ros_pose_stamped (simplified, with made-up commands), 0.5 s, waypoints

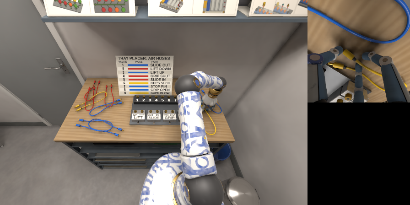R 558 -216 16, 4 0 -100, -98 -20 -4, 40, tips 0 -49 146, 15 9 146, -15 9 146. Base. Head 0 50. Camera 17 151 732, 64 0 -77, 0 -100 0
pose: {position: {x: 0.5580, y: -0.2156, z: 0.0165}, orientation: {x: -0.776, y: 0.631, z: -0.015, w: 0.014}}
gripper: {position: 0.0398}
thumb: {thumb_x: 0.0000, thumb_y: -0.0493, thumb_z: 0.1465}
index: {index_x: 0.0150, index_y: 0.0087, index_z: 0.1461}
middle: {middle_x: -0.0147, middle_y: 0.0086, middle_z: 0.1464}
base: {forward: 0.0000, left: 0.0000, turn_left: 0.000}
head: {pan: 0.000, tilt: 0.873}

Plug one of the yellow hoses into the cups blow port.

pose: {position: {x: 0.5588, y: -0.2146, z: 0.0150}, orientation: {x: -0.772, y: 0.636, z: -0.014, w: 0.014}}
gripper: {position: 0.0338}
thumb: {thumb_x: 0.0000, thumb_y: -0.0478, thumb_z: 0.1452}
index: {index_x: 0.0120, index_y: 0.0068, index_z: 0.1461}
middle: {middle_x: -0.0117, middle_y: 0.0066, middle_z: 0.1464}
base: {forward: 0.0002, left: -0.0004, turn_left: -0.001}
head: {pan: -0.003, tilt: 0.871}
